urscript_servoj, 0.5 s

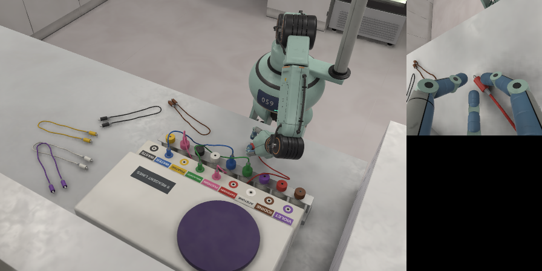R joints -21 50 81 -23 89 -19, 419 65 30, -48 -58 -66, 42 51 -75, 24, tips 0 -20 147, 17 10 147, -18 9 147. Torso joints 298. Base. Camera 1360 392 1027, -62 -35 -70, -50 86 1
servoj([-0.3586, 0.8783, 1.4078, -0.4078, 1.5461, -0.3239])
rq_move(212)
set_thumb([0.000, -0.020, 0.147])
set_index([0.017, 0.010, 0.147])
set_middle([-0.018, 0.009, 0.147])
set_torso([0.298])
set_base([0.000, 0.000, 0.0000])

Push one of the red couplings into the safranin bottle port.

servoj([-0.3571, 0.9029, 1.3916, -0.4077, 1.5440, -0.3149])
set_middle([-0.018, 0.010, 0.147])
set_base([0.000, 0.000, -0.0003])
